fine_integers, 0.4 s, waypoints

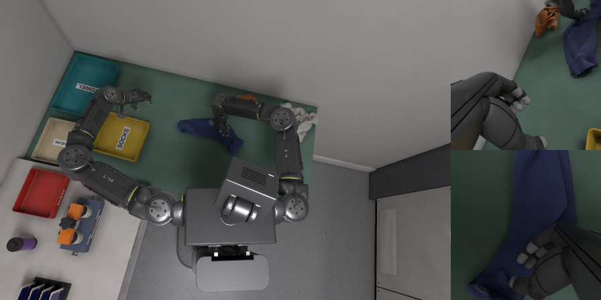R 455 -34 48, -60 -49 -63, 49 40 -78, 19, tips 13 23 104, 18 53 105, 4 55 105, -11 54 102, -23 56 92. L 553 347 132, 5 -8 -100, -54 84 -9, 45, tips 13 -10 104, 18 -68 105, 3 -68 105, -10 -68 102, -23 -70 92. Base. Camera 6 103 1213, 30 -11 -95, -2 -99 11
45507,-3431,4810,-10866,-23017,10973,1904,1276,2258,10417,1764,5333,10506,367,5511,10504,-1078,5411,10175,-2318,5595,9179,55327,34719,13195,-8722,29902,-1329,4541,1283,-1012,10443,1785,-6829,10520,320,-6797,10496,-1030,-6819,10219,-2281,-7017,9196,0,0,0

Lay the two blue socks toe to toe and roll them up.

45081,-3837,7992,-12494,-26252,5591,1636,1292,2430,10422,1759,5346,10505,353,5439,10493,-1077,5435,10174,-2318,5608,9177,55313,34715,13216,-8723,29897,-1319,4597,1292,-1026,10421,1748,-6909,10520,319,-6823,10498,-1032,-6822,10201,-2279,-7033,9193,5,4,-1
